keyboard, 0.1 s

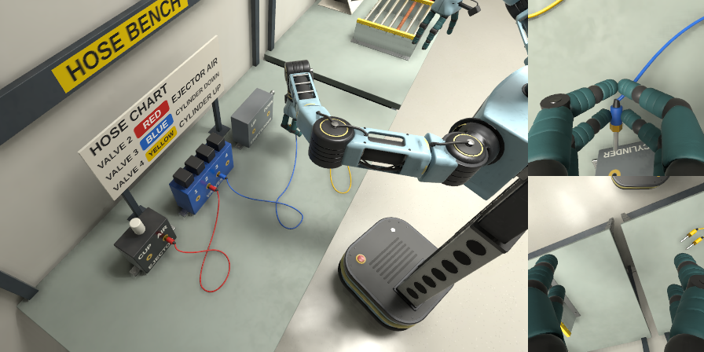R 540 599 955, 0 100 0, -78 0 -63, 112, tips 19 -66 131, 19 66 131, -19 66 131, -19 -66 131. L 118 828 760, 8 99 -9, -72 -1 -69, 0, tips 19 9 128, 19 -6 127, -19 -12 130, -19 13 129. Base. Camera 913, 1 82 57, 100 -1 0

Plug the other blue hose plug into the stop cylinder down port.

L> a6 f6 w11 q3
